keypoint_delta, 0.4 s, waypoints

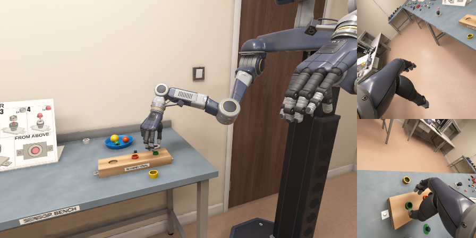R -106 352 792, 0 100 0, -39 0 -92, 53, tips 14 13 124, 24 80 125, 6 81 125, -10 40 66, -21 39 59. L 261 105 395, 0 100 0, 93 0 36, 96, tips 15 12 123, 21 -106 124, 4 -106 125, -13 -107 122, -28 -104 102. Base. Camera 439, -1 29 96, 100 2 0

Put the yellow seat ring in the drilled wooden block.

R500507398510500495491500504t500500500i500500500m500500500r500500500l499500500 L500500500 B500500500
